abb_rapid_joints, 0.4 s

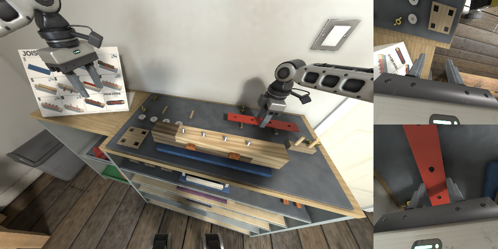R joints 94 51 -103 80 95 -81 -46, 513 -322 54, 0 0 -100, -97 26 0, 48. L joints 101 52 -81 85 96 -108 -70, 482 302 220, 0 0 -100, -97 26 0, 48. Torso joints 404. Base. Head 0 45. Camera 121 0 420, 71 0 -71, 0 -100 0
T_ROB_R: MoveAbsJ [94.3,50.7,-103.4,79.8,94.6,-80.8,-46.4], vmax, fine, tool0;
T_ROB_R: g_MoveTo 47.6;
T_ROB_L: MoveAbsJ [101.1,51.5,-81.5,85.2,95.6,-107.7,-70.0], vmax, fine, tool0;
T_ROB_L: g_MoveTo 47.8;
Set_torso [404.4];
Set_base [0.0,0.0,0.0];
Set_head [-0.1,45.0];

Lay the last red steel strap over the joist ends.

T_ROB_R: MoveAbsJ [95.3,50.8,-102.7,80.1,94.8,-82.2,-46.3], vmax, fine, tool0;
T_ROB_R: g_MoveTo 37.5;
T_ROB_L: MoveAbsJ [101.1,51.6,-81.4,85.4,95.7,-107.7,-70.0], vmax, fine, tool0;
